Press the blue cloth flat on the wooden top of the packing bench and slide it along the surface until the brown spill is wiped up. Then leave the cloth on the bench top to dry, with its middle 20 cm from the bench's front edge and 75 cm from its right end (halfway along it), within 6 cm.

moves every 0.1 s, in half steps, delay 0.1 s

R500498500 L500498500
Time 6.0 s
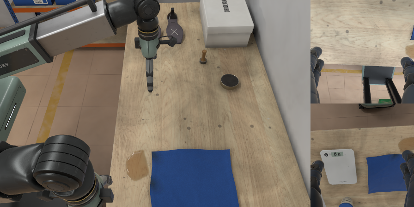C552 R467643290500600500501500600126t500425646i512574647m488574647e444592292 L491658409500600500499500400126t500575645i512426647m488426647e467603405

L499500497500502500500
L503500492500504500500
L505502482500508500500
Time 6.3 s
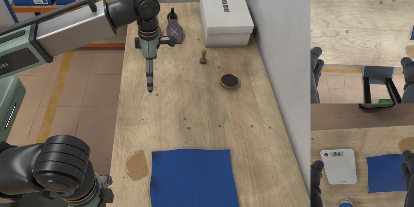C552 R467643290500600500501500600126t500425646i512574647m488574647e444592292 L491658409500600500499500400126t500575645i512426647m488426647e467603405

L508504469500512500500
L513508456500516500500
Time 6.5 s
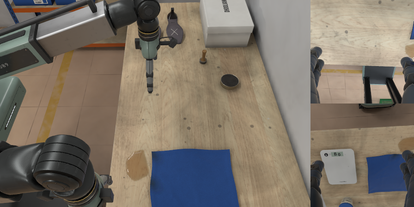C552 R467643291500600500501500600126t500425646i512574647m488574647e444592292 L492658408500600500497500400126t500575645i512426647m488426647e468603404

L517512442500520500500
L523516429500524500500
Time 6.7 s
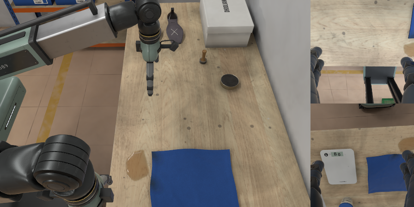C552 R467643291500600500501500600126t500425646i512574647m488574647e444592292 L493659405500600500493500400126t500575645i512426647m488426647e469604401

L527520415500528500500
L532526404500532500500
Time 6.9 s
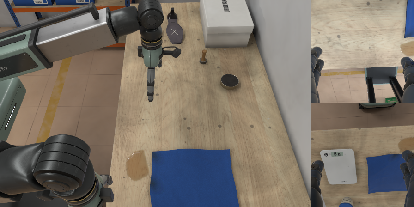C552 R467643291500600500501500600126t500425646i512574647m488574647e444592292 L494660400500600500487500401126t500575645i512426647m488426647e470605397

L534532393500534500500
L537536386498536499500
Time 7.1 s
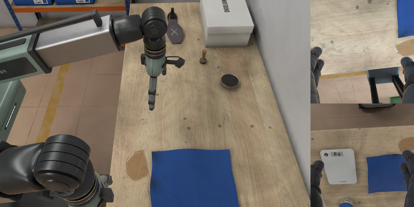C552 R467643291500600500501500600126t500425646i512574647m488574647e444592292 L497662392500600500478500402126t500575645i512426647m488426647e472606390

L538540381498536499500
L537546378498536499500
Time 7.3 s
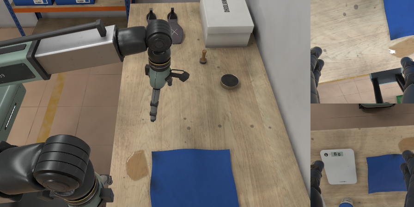C552 R467643291500600500501500600126t500425646i512574647m488574647e444592292 L500666383500600500468500405126t500575645i512426647m488426647e475609383

L537550378500536500500
L538554384500534500500
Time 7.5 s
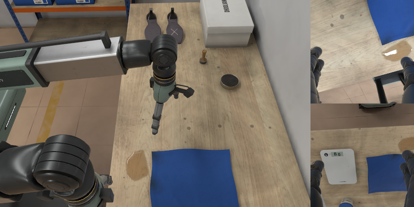C552 R467643291500600500501500600126t500425646i512574647m488574647e444592292 L503669373500600500458500409126t500575645i512426647m488426647e478612374

L536558392500534500500
L532562404498532499500
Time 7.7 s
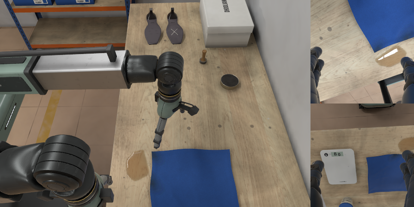C552 R467643291500600500501500600126t500425646i512574647m488574647e444592292 L507675360499600501447500415126t500575645i512426647m488426647e483618362

L530564414498528499500
L526562428498524499500
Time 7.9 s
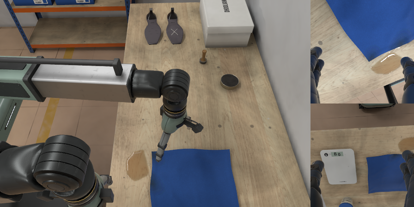C552 R467643290500600500501500600126t500425646i512574647m488574647e444592292 L509679354499600501441500419126t500575645i512426647m488426647e485620358

L520560441498522499500
L515560455498518499500
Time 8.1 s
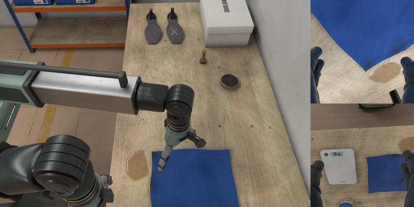C552 R467643290500600500501500600126t500425646i512574647m488574647e444592292 L511685347500600500435500424126t500575645i512426647m488426647e487625353

L510556466500512500500
L507552478500506500500
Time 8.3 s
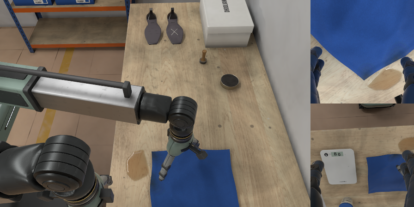C552 R467643290500600500501500600126t500425646i512574647m488574647e444592292 L513690343500600500431500428126t500575645i512426647m488426647e488629349

L504544486
L502534494
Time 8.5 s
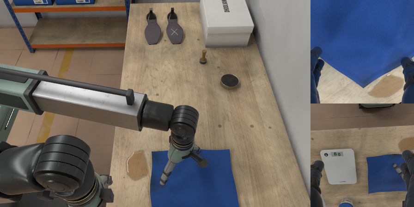C552 R467643290500600500501500600126t500425646i512574647m488574647e444592292 L514694341499600500429500429126t500575645i512426647m488426647e489633347

L502524497
hold
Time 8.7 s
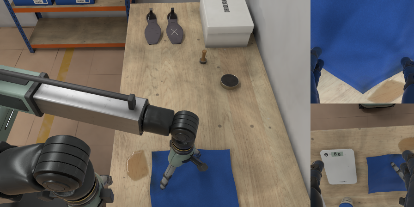C552 R467643290500600500501500600126t500425646i512574647m488574647e444592292 L514698340500600500429500430126t500575645i512426647m488426647e490637346

L500506500
hold
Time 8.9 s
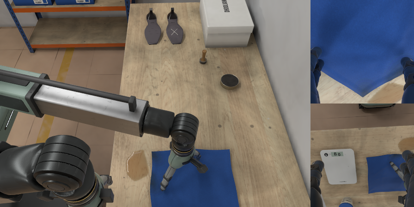C552 R467643290500600500501500600126t500425646i512574647m488574647e444592292 L514699340500600500429500430126t500575645i512426647m488426647e490637346

hold
hold
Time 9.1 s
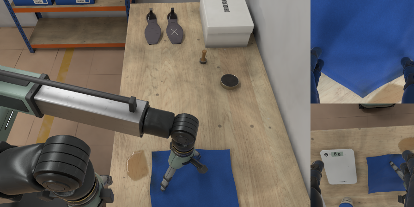C552 R467643290500600500501500600126t500425646i512574647m488574647e444592292 L514700340500600500429500430126t500575645i512426647m488426647e490638346

hold
hold
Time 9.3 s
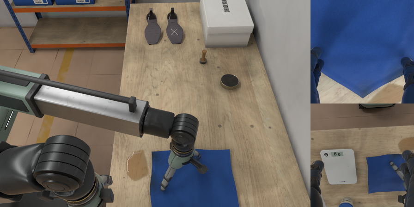C552 R467643290500600500501500600126t500425646i512574647m488574647e444592292 L514700340500600500429500429126t500575645i512426647m488426647e490638346

L499496502
hold
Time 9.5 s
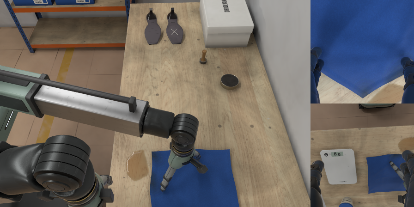C552 R467643290500600500501500600126t500425646i512574647m488574647e444592292 L514700340500600500429500429126t500575645i512426647m488426647e490638346

hold
hold
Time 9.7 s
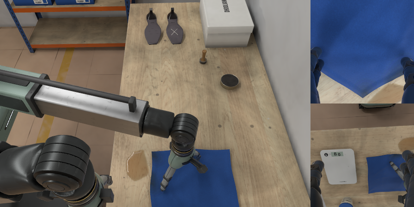C552 R467643290500600500501500600126t500425646i512574647m488574647e444592292 L514700340500600500429500429126t500575645i512426647m488426647e490638346

hold
L500502500
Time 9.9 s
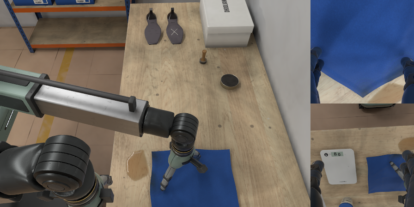C552 R467643290500600500501500600126t500425646i512574647m488574647e444592292 L514700340500600500429500429126t500575645i512426647m488426647e490637346

L500508500
L500512500
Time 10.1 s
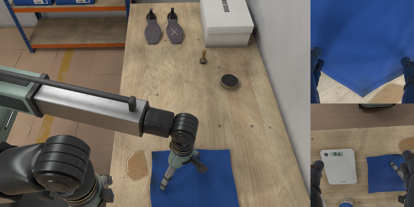C552 R467643290500600500501500600126t500425646i512574647m488574647e444592292 L514700340500600500429500429126t500575645i512426647m488426647e490637346

L500512500
hold
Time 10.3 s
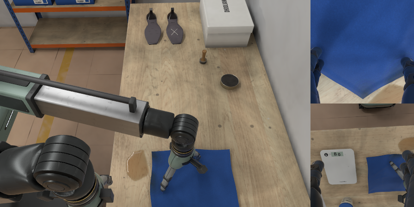C552 R467643290500600500501500600126t500425646i512574647m488574647e444592292 L514701340500600500429500429126t500575645i512426647m488426647e490638346

hold
hold
